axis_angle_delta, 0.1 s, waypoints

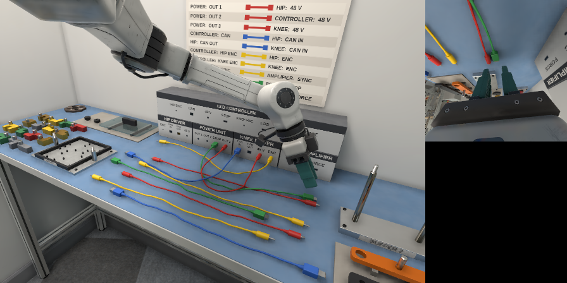R 790 -201 66, 4 -50 -86, 100 9 0, 27. Base. Camera 218 -197 407, 81 39 -44, 46 -89 4

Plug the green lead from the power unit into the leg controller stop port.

position: 0.6 2.0 -2.1; rotation: -0.40 -0.27 0.88 0.6; gripper: 2.4
base: 0.0 0.0 0.0
